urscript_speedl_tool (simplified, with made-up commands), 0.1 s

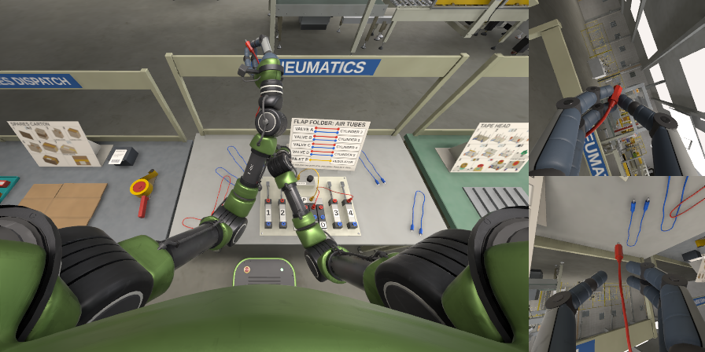R 20 698 536, -43 67 61, -82 0 -57, 26, tips 0 -22 145, 12 21 146, -12 21 146. L -33 259 577, -37 -11 92, 41 -91 6, 2, tips 0 9 144, 12 -13 147, -12 -6 145. Base. Head 0 60. Camera 937, 0 87 50, 100 0 0

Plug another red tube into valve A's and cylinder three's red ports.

right: speedl(in_tool([0.065, 0.009, 0.046, -0.14, -0.59, -0.10]), a=5)
right: rq_move(202)
right: set_thumb([0.000, 0.000, 0.000])
right: set_index([0.000, 0.000, 0.000])
right: set_middle([0.000, 0.000, 0.000])
left: speedl(in_tool([0.000, 0.000, 0.000, 0.00, 0.00, 0.00]), a=5)
left: rq_move(255)
left: set_thumb([0.000, 0.000, 0.000])
left: set_index([0.000, 0.000, 0.000])
left: set_middle([0.000, 0.000, 0.000])
set_base([0.000, 0.000, 0.00])
set_head([0.00, 0.00])
